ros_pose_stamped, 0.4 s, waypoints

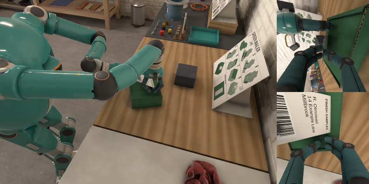R 600 -86 91, 0 0 -100, 100 -1 0, 10, tips 0 -14 146, 12 12 146, -12 13 146. L 530 -21 134, 93 -1 -36, -36 0 -93, 0, tips 0 8 143, 12 -5 145, -12 -5 145. Base. Camera 423 -755 742, 12 71 -70, 99 -15 1
right_pose: {position: {x: 0.5998, y: -0.0865, z: 0.0913}, orientation: {x: 0.710, y: 0.704, z: 0.000, w: 0.001}}
right_gripper: {position: 0.0096}
right_thumb: {thumb_x: 0.0000, thumb_y: -0.0141, thumb_z: 0.1456}
right_index: {index_x: 0.0115, index_y: 0.0125, index_z: 0.1463}
right_middle: {middle_x: -0.0115, middle_y: 0.0126, middle_z: 0.1464}
left_pose: {position: {x: 0.5304, y: -0.0206, z: 0.1339}, orientation: {x: -0.579, y: 0.587, z: -0.403, w: 0.397}}
left_gripper: {position: 0.0000}
left_thumb: {thumb_x: 0.0000, thumb_y: 0.0080, thumb_z: 0.1430}
left_index: {index_x: 0.0115, index_y: -0.0050, index_z: 0.1448}
left_middle: {middle_x: -0.0115, middle_y: -0.0047, middle_z: 0.1448}
base: {forward: 0.0000, left: 0.0000, turn_left: 0.000}

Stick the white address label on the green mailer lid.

right_pose: {position: {x: 0.5995, y: -0.0865, z: 0.0884}, orientation: {x: 0.710, y: 0.704, z: -0.001, w: -0.001}}
right_gripper: {position: 0.0114}
right_thumb: {thumb_x: 0.0000, thumb_y: -0.0140, thumb_z: 0.1456}
right_index: {index_x: 0.0115, index_y: 0.0154, index_z: 0.1473}
right_middle: {middle_x: -0.0115, middle_y: 0.0141, middle_z: 0.1479}
left_pose: {position: {x: 0.5331, y: -0.0207, z: 0.1378}, orientation: {x: -0.572, y: 0.579, z: -0.415, w: 0.408}}
left_thumb: {thumb_x: 0.0000, thumb_y: -0.0007, thumb_z: 0.1390}
left_index: {index_x: 0.0115, index_y: 0.0023, index_z: 0.1417}
left_middle: {middle_x: -0.0115, middle_y: 0.0029, middle_z: 0.1416}
base: {forward: 0.0001, left: 0.0000, turn_left: 0.000}
